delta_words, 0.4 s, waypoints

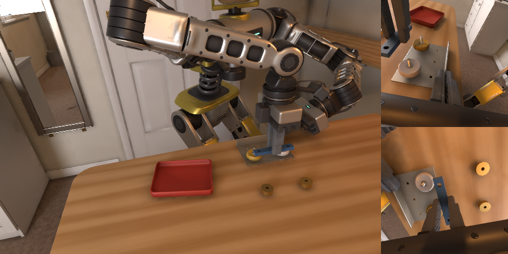R 166 354 483, 0 100 0, 15 0 -99, 15. L 201 387 586, -88 45 -14, -15 0 99, 3. Base. Camera 1189, -5 51 86, 100 9 0

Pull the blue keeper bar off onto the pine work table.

R right 3 down 8 near 20 tipaway 0 close 15 L right 0 tipaway 0 close 2 B500500500
